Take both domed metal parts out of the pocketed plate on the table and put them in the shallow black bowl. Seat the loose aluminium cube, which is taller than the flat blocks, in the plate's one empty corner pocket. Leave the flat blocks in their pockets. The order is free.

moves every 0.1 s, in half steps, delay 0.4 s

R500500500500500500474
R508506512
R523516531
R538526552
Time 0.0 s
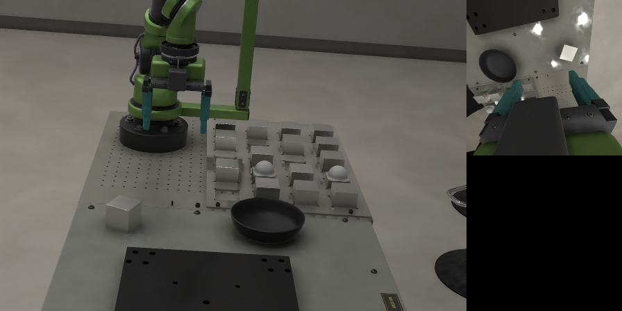C523 R481635587500600500400500497094e469567663

R548536567
R554540573
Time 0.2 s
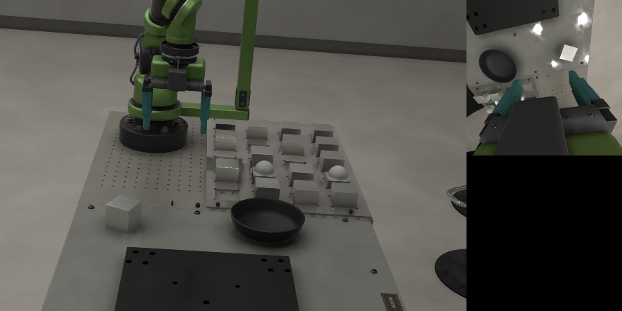C523 R482636588500600500400500497094e469566663

R555538574
R554538576
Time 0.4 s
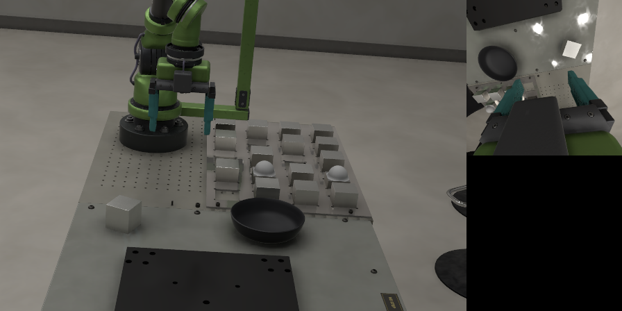C523 R486639593500600500400500497075e470564667

R554540576
R554540576
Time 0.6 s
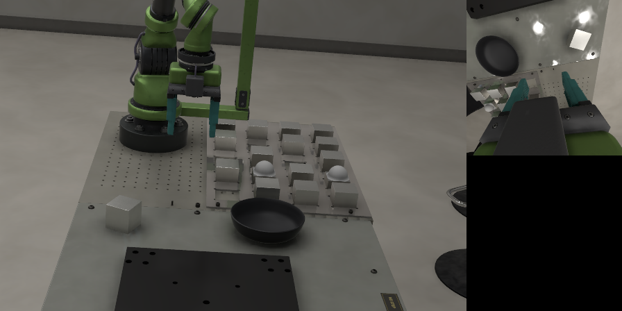C523 R493644603500600500400500497068e470562672

R554540576
R554538573
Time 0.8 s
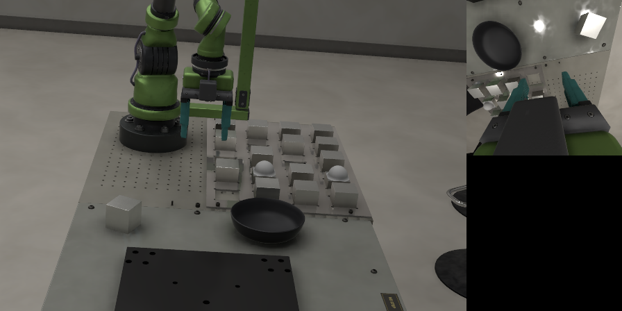C523 R498647609500600500400500497068e471561676

R555538574
R554540576
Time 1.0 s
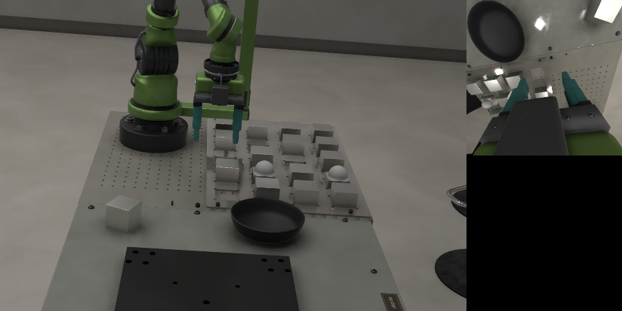C523 R504652618500600500400500497068e472560680

R554540576
R554540573
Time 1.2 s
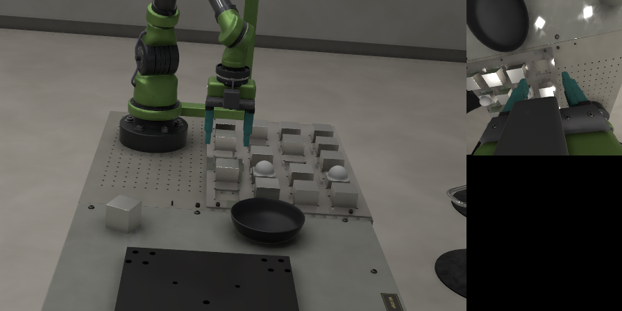C523 R510656626500600500400500497068e473559682

R552540571
R546536564
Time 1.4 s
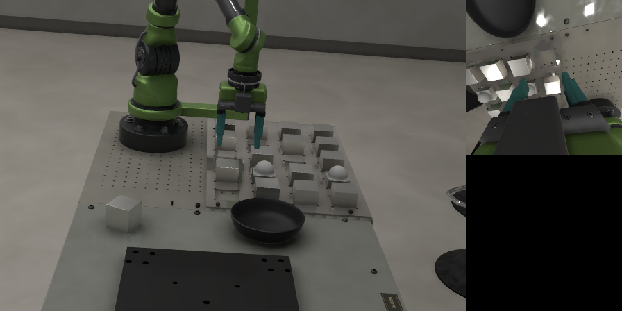C523 R516661634500600500400500497068e474559683

R535528549
R521518529
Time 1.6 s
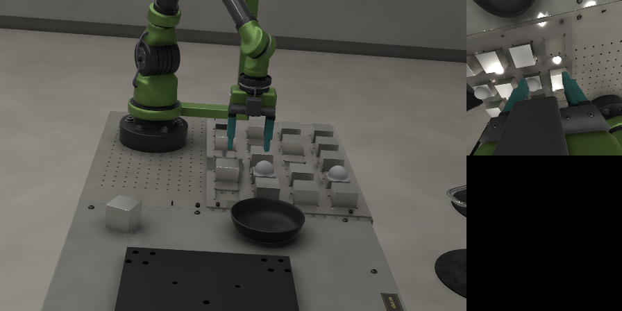C523 R523666644500600500400500497068e476560683

R508506512
hold
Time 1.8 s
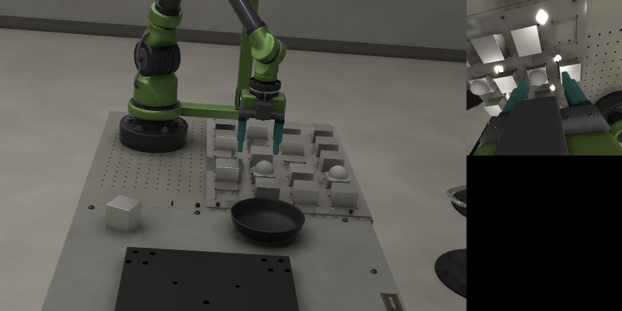C523 R527669650500600500400500497068e479560683

hold
R500502497
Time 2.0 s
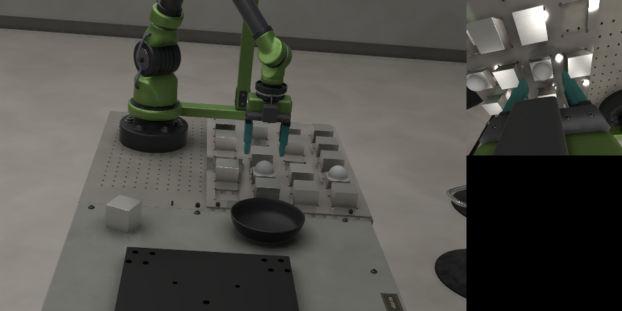C523 R530671653500600500400500497068e481561683

R500518492
R501534486
